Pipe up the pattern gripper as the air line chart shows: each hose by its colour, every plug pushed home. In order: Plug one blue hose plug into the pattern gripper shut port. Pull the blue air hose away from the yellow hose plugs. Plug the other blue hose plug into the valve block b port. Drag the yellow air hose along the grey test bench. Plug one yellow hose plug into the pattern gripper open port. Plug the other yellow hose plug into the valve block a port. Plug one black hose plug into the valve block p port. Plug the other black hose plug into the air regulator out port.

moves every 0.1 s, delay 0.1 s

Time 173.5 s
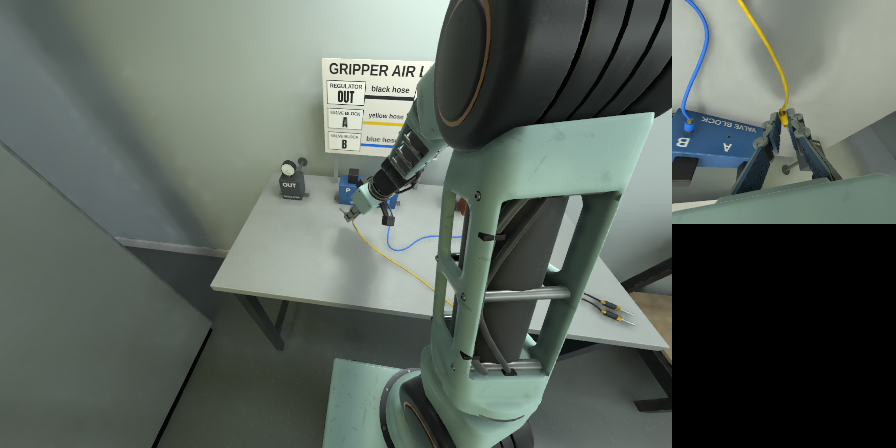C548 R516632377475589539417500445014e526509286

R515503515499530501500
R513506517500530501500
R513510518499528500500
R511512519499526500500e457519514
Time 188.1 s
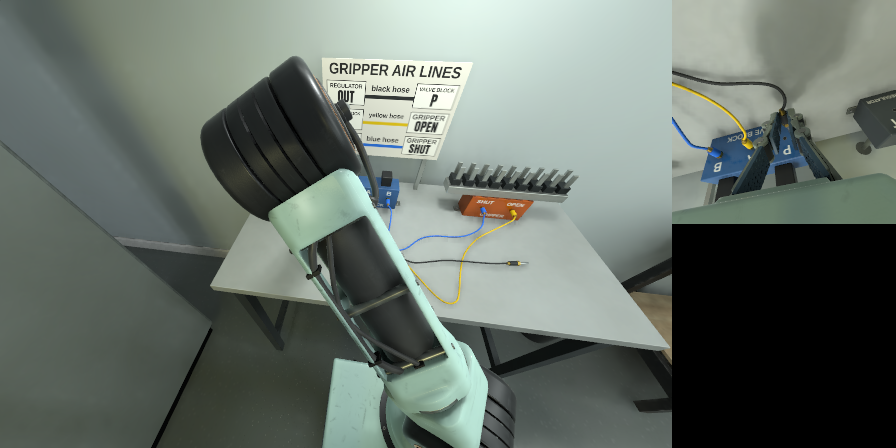C548 R508639395507587549401501513014e491525291

hold
hold
hold
R504500503
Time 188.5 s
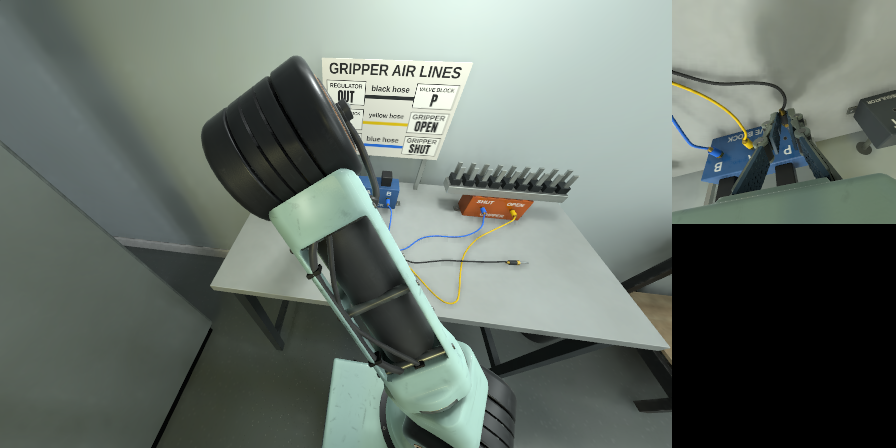C548 R508639395507587549401501513014e491525291

R508499506499500501500
R509499507
R508498508
R505499507e499504505
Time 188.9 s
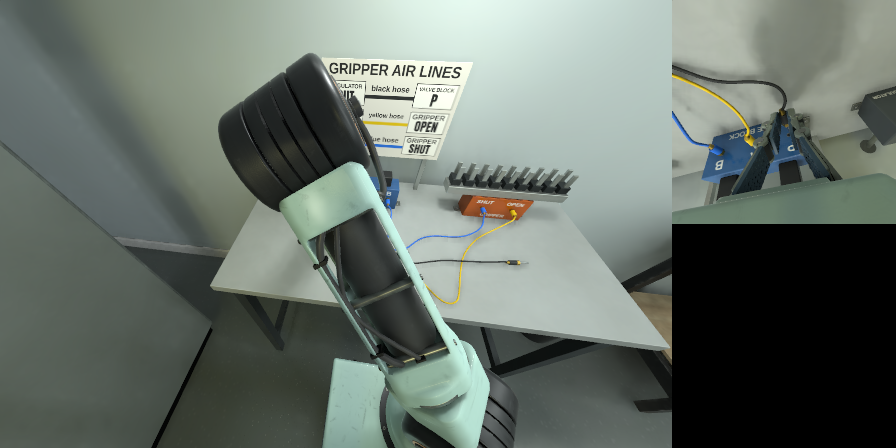C548 R511639398506587548401500513014e493525294

R503500507e497505505
R501500507
R501500506
R500499504
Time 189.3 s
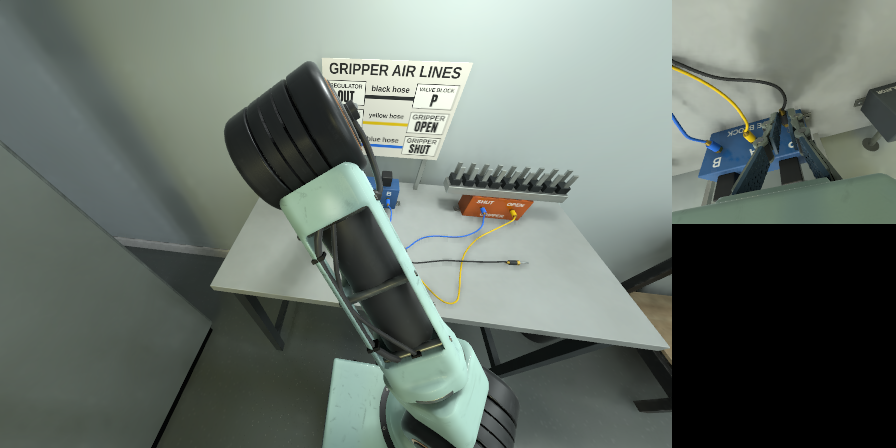C548 R512639401506588548401500513014e493527296

hold
hold
hold
R501500504
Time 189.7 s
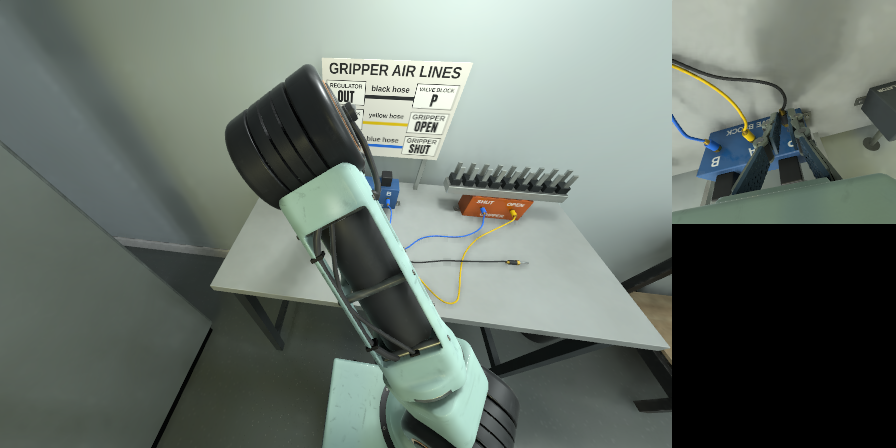C548 R512639401507588548401500513014e492527296

R501500508
R501500509
R502499511
R502500510
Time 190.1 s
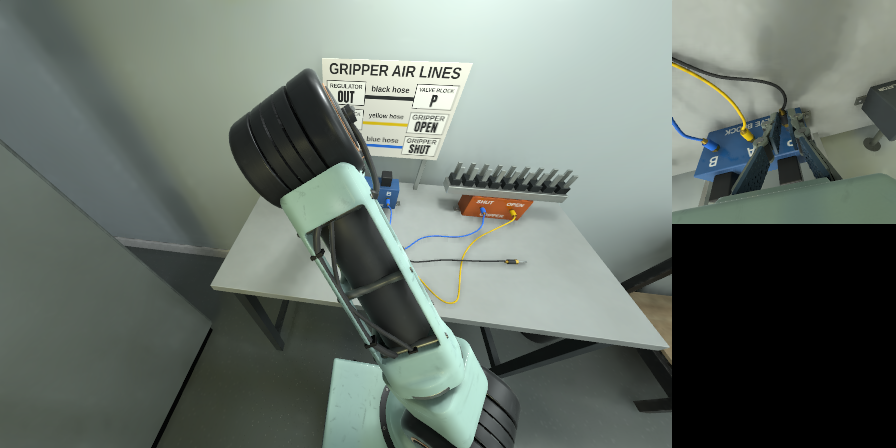C548 R512639404506588547401500513014e492528299

R501500505
hold
hold
R502500510
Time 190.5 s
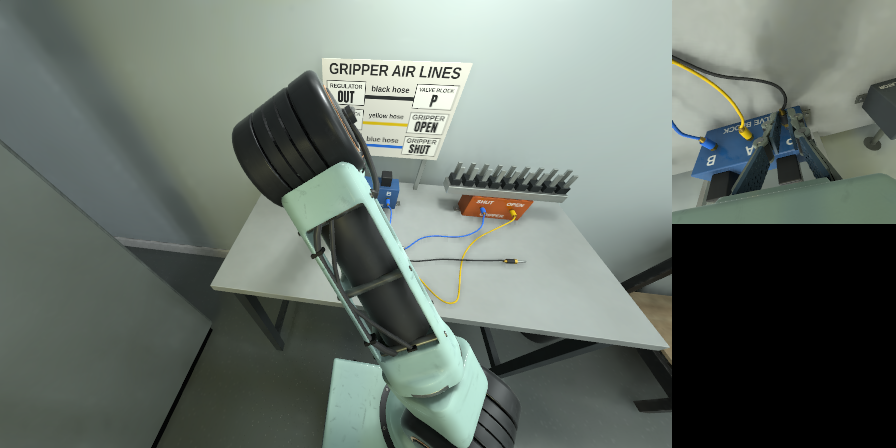C548 R512639404506588547401500513014e492529299

R503500515
R503500519
R503500521
R503500519
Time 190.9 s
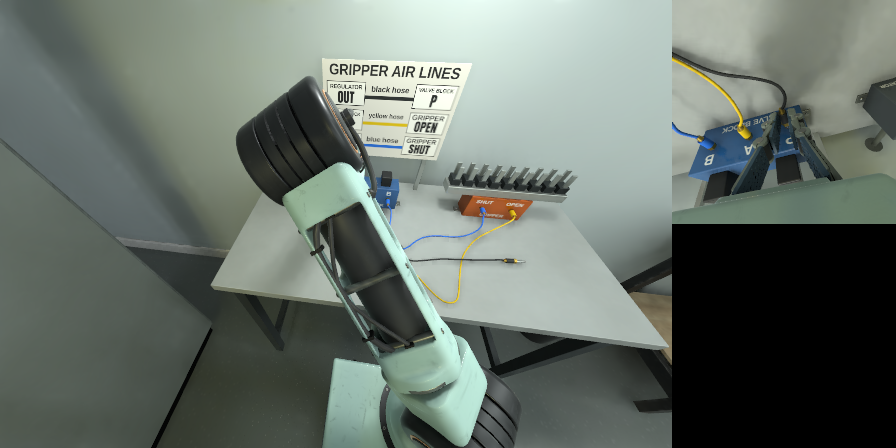C547 R513638407506589546401500513014e492531302

hold
hold
hold
R501500503
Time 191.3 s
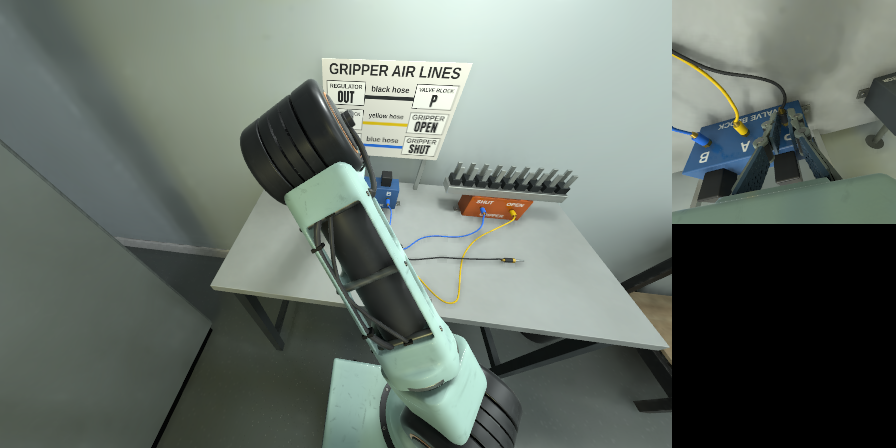C548 R513639408506588546401500513014e492531302

R500500499
R500500498
hold
hold
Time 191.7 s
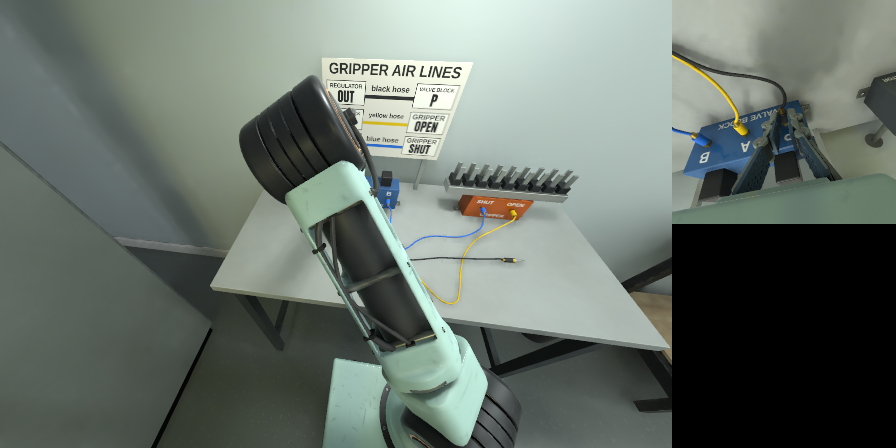C548 R513639407506588548401500513014e493530301

hold
R500500499500500500513
hold
R500500500
R500498499
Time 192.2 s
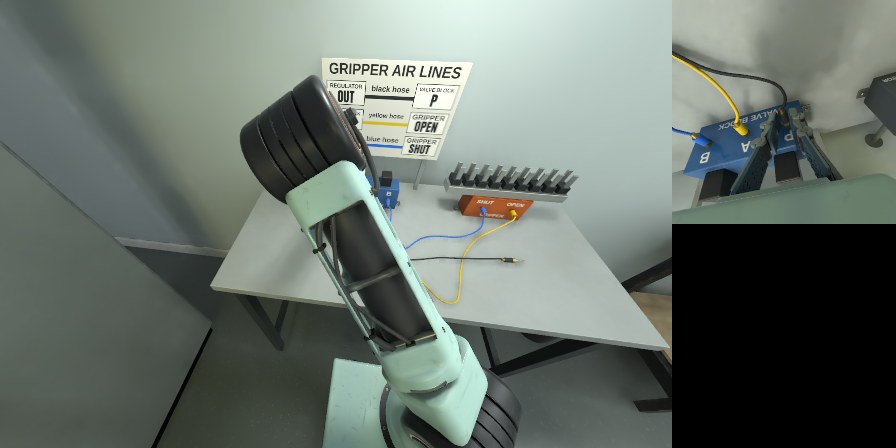C548 R513639407506588548401500513027e493530301

R499491493
R499482485500501500533
R503474477500502500500
R509470472500504500500
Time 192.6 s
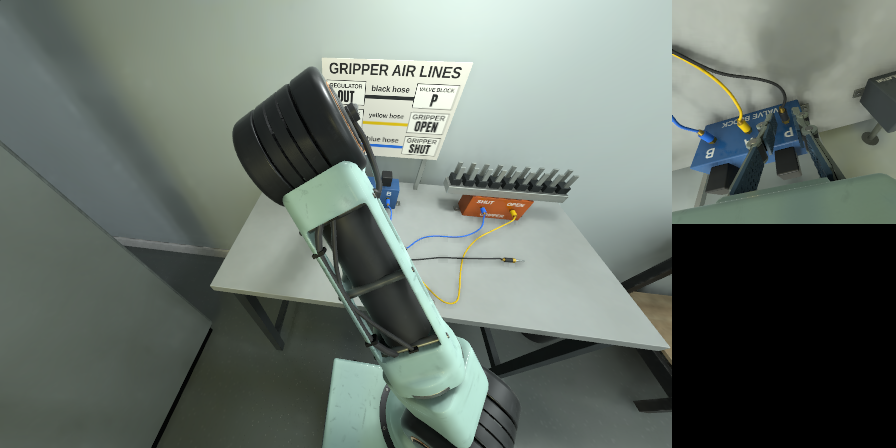C548 R513633403507587548401500514038e493525293

R524477471499510500500e496487472
R538487474499515500500e493495481
R546495478499517499500
R549499480499519499500
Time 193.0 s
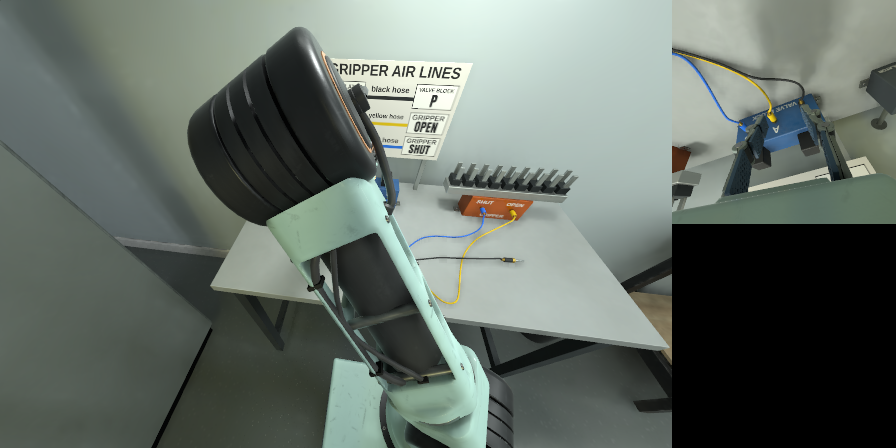C548 R525624391514587547405499530060e493520284

R549500481499519500500
R550501481499519500500
R551500481499519500500
R549500481499519499500e493509510
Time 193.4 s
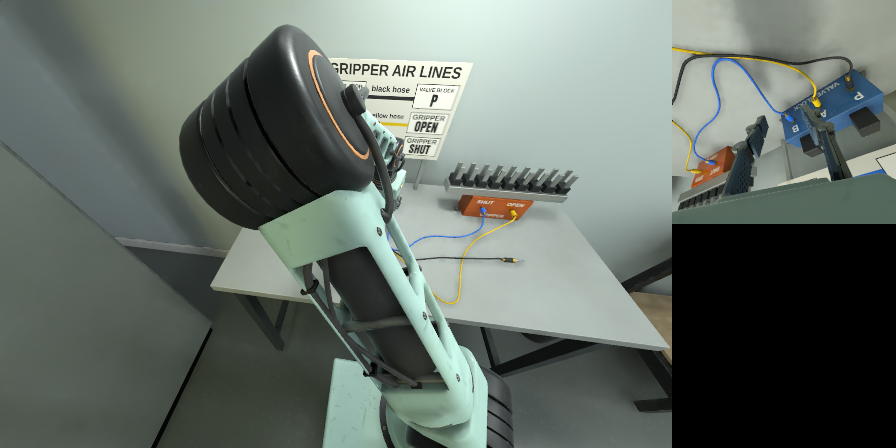C548 R546624382526588541417499555060e492521285

R549500481499518499500e493510513
R550500481499518499500e497510516
R550499481499519500500e501510518
R549499481500519500500e502511520
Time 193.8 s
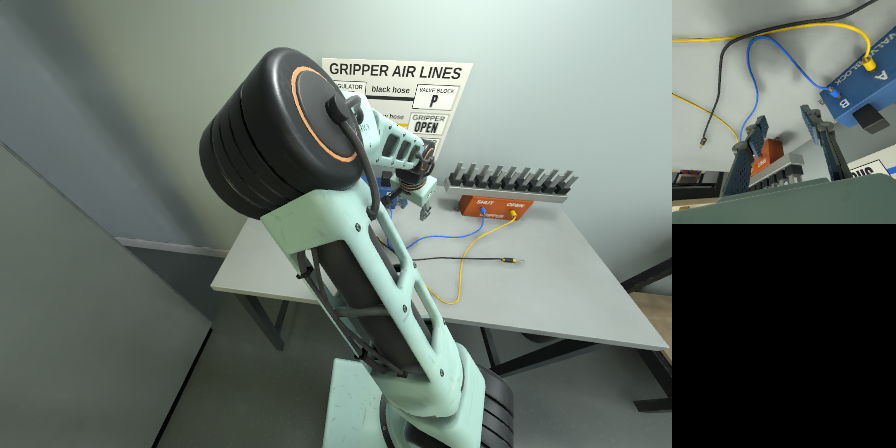C548 R568623374536588531435500576060e491525292

R549499481500519499500
R549500481499518499500
R549500481499518500500
R549501480500518500500
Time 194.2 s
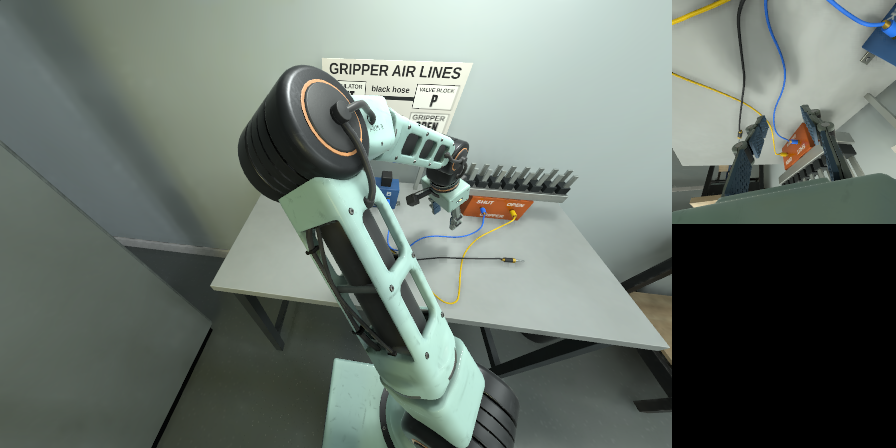C548 R589623365544588520459500591060e496529302

R548503481500518500500
R549506481500518499500
R548510481500518499500e521520532
R546512481500518500500e524522532
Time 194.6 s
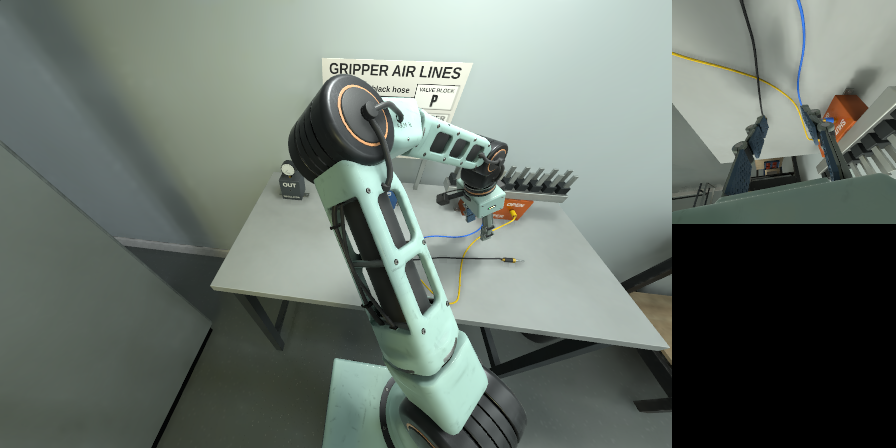C548 R610625356547588507485500599060e505535315

R544515483500517500500
R540516485500515500500
R530513488500511499500
R519509491500507499500
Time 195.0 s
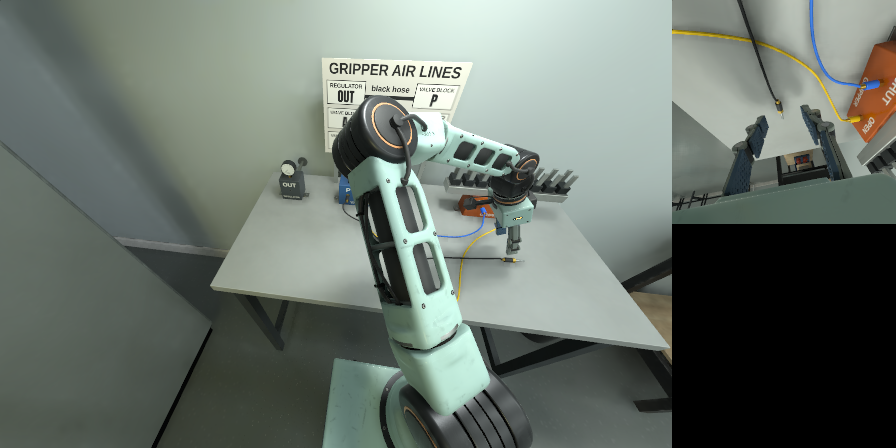C548 R628631349547588495510500599060e517544326

R509504496
R503502499
hold
R499500500500500500500
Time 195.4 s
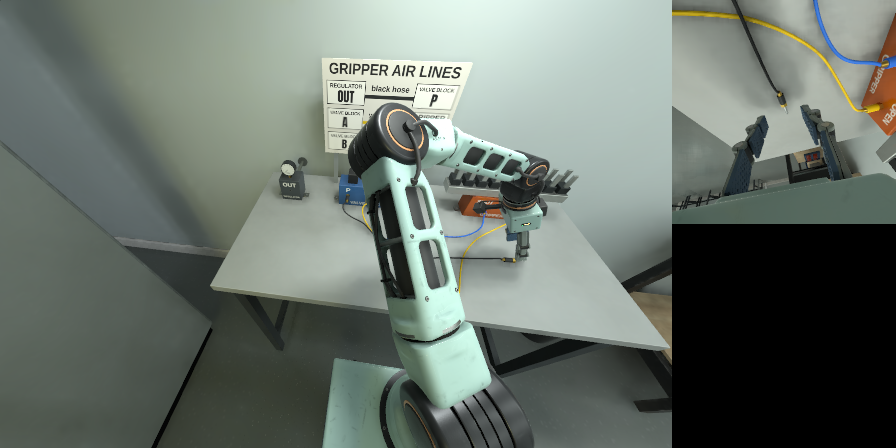C548 R632633347547588493514500599060e519545328

hold
R501501500500500500484
R502508500500498500500
R504516499500496500500
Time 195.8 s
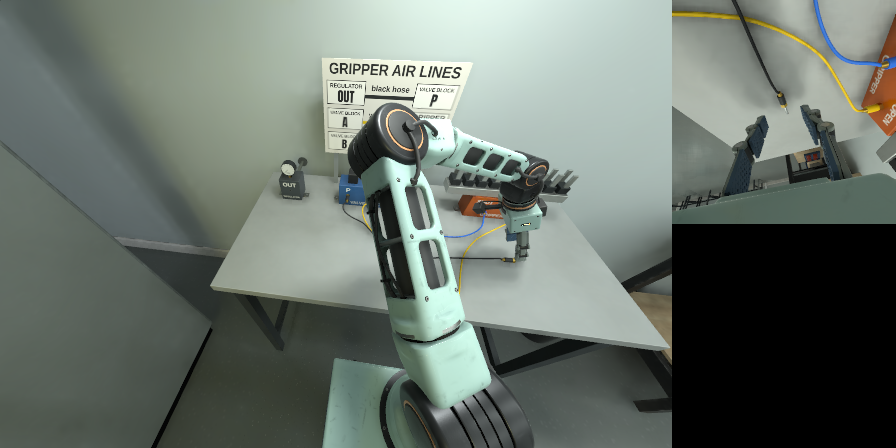C548 R632633347547588493514500599053e519545328

R505522499500496500500
R505524499500497500500
R504521499501498500500
R503515499
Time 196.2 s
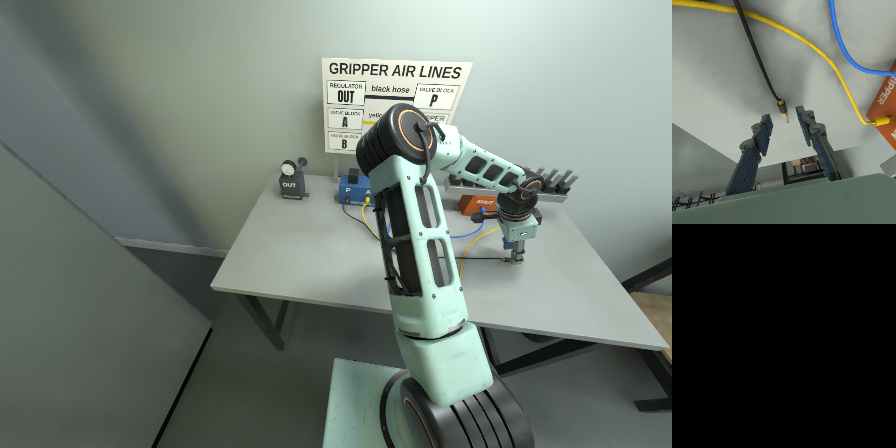C548 R634643347548588495509500600044e524546329

R501511500
R500509500
hold
R500502500
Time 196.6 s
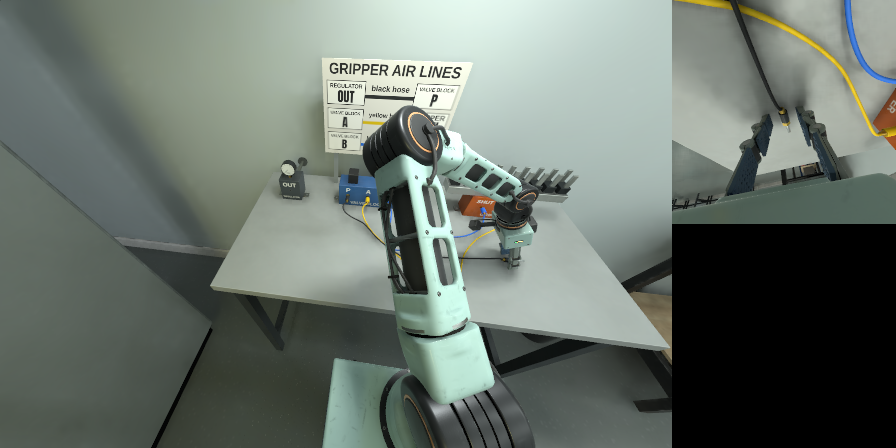C548 R635647347548588496508500600044e525547330

R500502500500500500500
Re498504502
hold
hold
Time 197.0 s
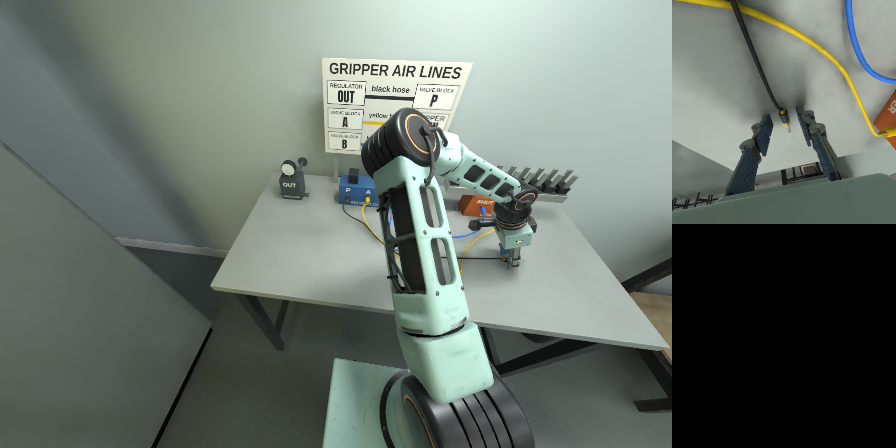C548 R635647347548588496508500600044e525548331

R499501500
R498500500500500500460
R498500500500500500460
R499500500500500500460
R501500500500500500465
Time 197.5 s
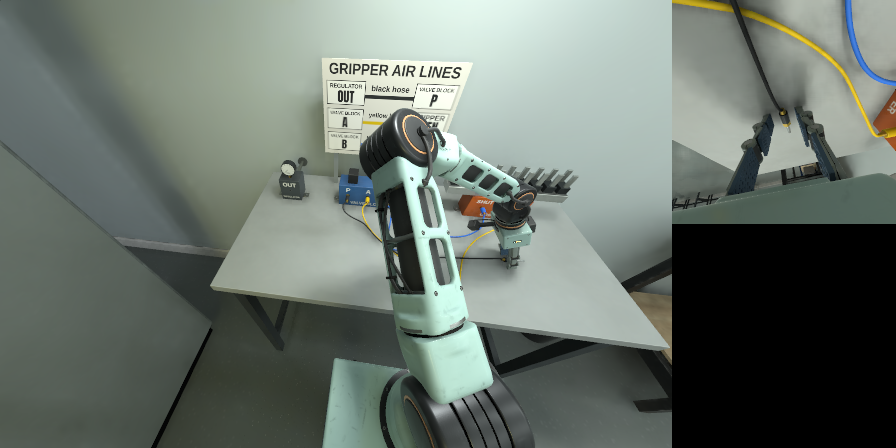C548 R634647347548588496508500600029e524548331

hold
hold
hold
hold
